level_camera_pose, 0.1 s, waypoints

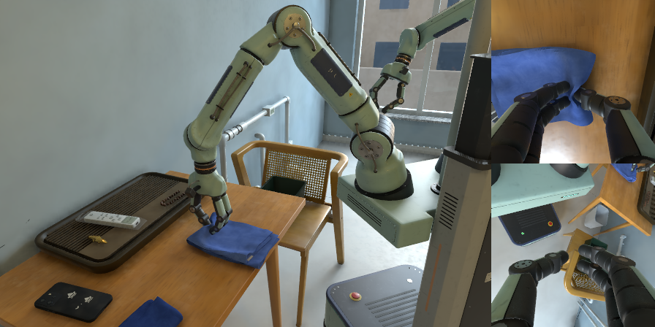R 521 391 1387, -43 86 -26, -90 -39 19, 16, tips 0 -19 176, 15 19 178, -15 19 178. L -124 590 896, 0 100 0, -89 0 46, 4, tips 0 12 177, 15 -14 178, -15 -15 178. Camera 1384, -1 41 91, 100 4 0
R630598597457586474410461519016t500500500i500500500m500500500 L469648474500600500411500546004t500500500i500500500m500500500

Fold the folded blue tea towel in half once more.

R630598597457586473410461518015 L459648479500600500411500546000t500489495i500508497m500509497
